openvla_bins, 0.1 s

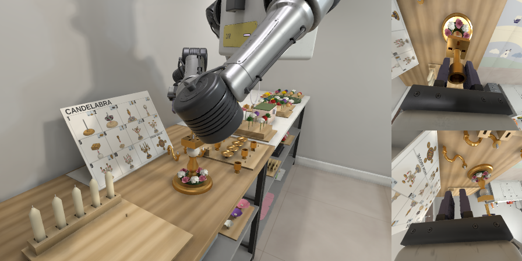R -83 -91 1034, -12 96 -25, 98 8 -17, 15. L -8 -50 764, -2 94 34, 81 22 -54, 30. Base. Camera 473, 2 -94 -34

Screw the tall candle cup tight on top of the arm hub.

128 128 128 128 128 128 40 128 129 128 128 128 128 60 128 128 128
